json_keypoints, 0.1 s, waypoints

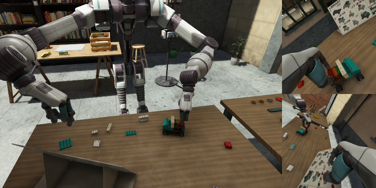R 766 -428 318, 0 0 -100, 52 86 0, 26, tips 22 26 153, 22 90 155, 9 54 92. L 654 163 92, 1 0 -100, -91 41 -1, 13, tips 22 -35 153, 23 -81 154, 9 -56 78. Base. Camera 1313 -267 723, -83 23 -52, 27 96 -1
{"right": {"points": [766.5, -427.4, 438.3, 754.6, -447.5, 318.3, 778.3, -408.1, 318.2], "thumb": [21.8, 25.7, 153.2], "index": [22.2, 89.9, 154.7], "middle": [8.9, 54.3, 92.4]}, "left": {"points": [652.9, 162.8, 211.5, 638.6, 169.5, 91.4, 668.6, 156.2, 91.6], "thumb": [22.1, -35.4, 152.8], "index": [23.2, -80.9, 154.4], "middle": [8.5, -56.3, 78.2]}, "base": [0.0, 0.0, 0.000]}

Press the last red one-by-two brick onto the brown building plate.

{"right": {"points": [765.3, -427.3, 437.3, 753.6, -446.9, 317.3, 777.4, -408.2, 317.2], "thumb": [21.8, 25.8, 153.2], "index": [22.2, 89.6, 154.7], "middle": [8.9, 53.9, 91.8]}, "left": {"points": [651.4, 163.0, 209.5, 642.6, 167.5, 89.5, 660.8, 159.3, 89.5], "thumb": [24.1, -58.4, 145.8], "index": [27.0, -58.0, 146.4], "middle": [8.6, -56.4, 78.1]}, "base": [-0.1, 0.1, 0.000]}
